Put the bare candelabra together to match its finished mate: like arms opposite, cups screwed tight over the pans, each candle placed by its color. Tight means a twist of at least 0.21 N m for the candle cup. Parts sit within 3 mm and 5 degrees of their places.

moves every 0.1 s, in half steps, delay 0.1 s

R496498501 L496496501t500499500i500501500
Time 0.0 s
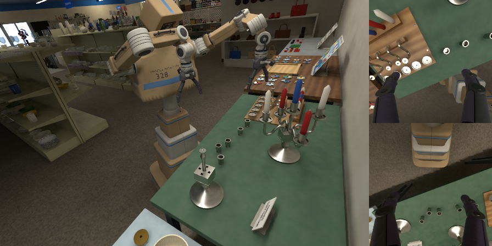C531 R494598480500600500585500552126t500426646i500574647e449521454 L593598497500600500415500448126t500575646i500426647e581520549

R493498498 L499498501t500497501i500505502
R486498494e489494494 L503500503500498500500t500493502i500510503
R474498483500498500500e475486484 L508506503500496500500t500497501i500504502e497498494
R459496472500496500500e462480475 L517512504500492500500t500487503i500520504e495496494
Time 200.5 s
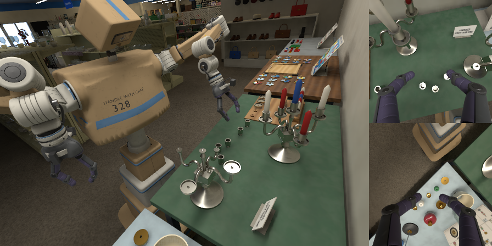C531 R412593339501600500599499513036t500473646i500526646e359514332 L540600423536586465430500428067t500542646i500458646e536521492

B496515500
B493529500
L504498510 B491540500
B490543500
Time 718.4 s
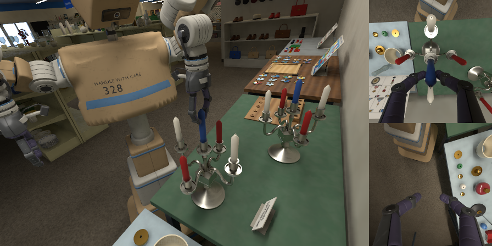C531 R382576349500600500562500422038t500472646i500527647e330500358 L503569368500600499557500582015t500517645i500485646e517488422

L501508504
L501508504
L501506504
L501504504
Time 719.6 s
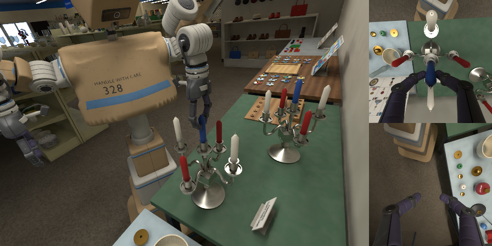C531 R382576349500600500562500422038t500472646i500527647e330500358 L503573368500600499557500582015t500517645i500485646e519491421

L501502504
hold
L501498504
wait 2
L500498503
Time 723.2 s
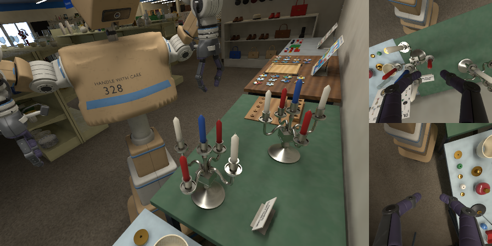C531 R382576349500600500562500422038t500472646i500527647e330500358 L516555400500600498578501562039t500528645i500473646e534479452

L529500595503522500500
L527498594501522499500
L523498579503520500500e522514569
L516498563503516500500
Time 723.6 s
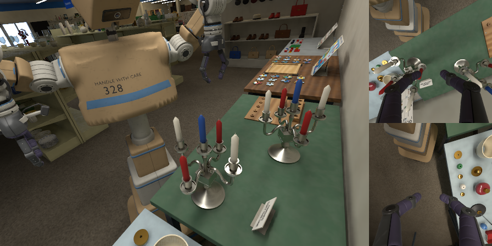C531 R382576349500600500562500422038t500472646i500527647e330500358 L522555419500600498587501549039t500528645i500473646e542482469

L512498543503510500500
L508498527501506499500
L502498514
hold
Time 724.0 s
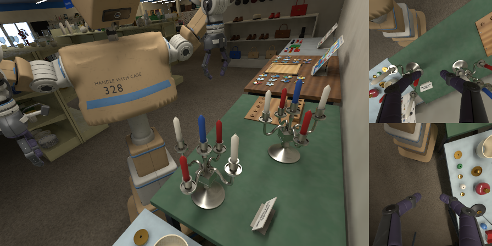C531 R382576349500600500562500422038t500472646i500527647e330500357 L524555427500600499590501543039t500528645i500473646e545485478

hold
hold
hold
hold
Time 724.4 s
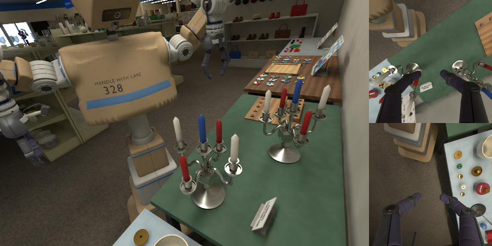C531 R382576349500600500562500422038t500472646i500527647e330500357 L524555427500600499590500543039t500528645i500473646e545485479

hold
hold
hold
hold
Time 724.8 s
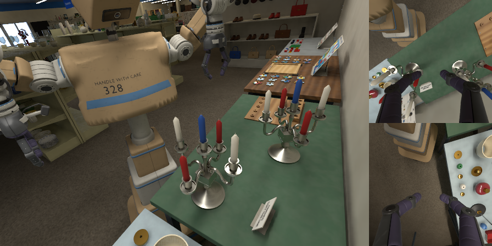C531 R382576349500600500562500422038t500472646i500527647e330500357 L524555427500600499590500543039t500528645i500473646e545485478

hold
hold
hold
hold
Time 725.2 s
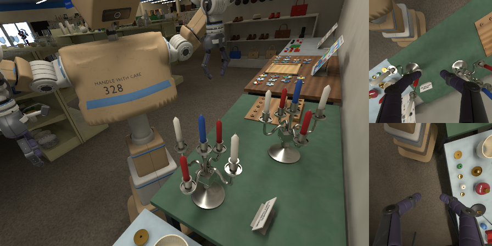C531 R382576349500600500562500422038t500472646i500527647e330500357 L524555427500600499590500543039t500528645i500473646e545485478

done
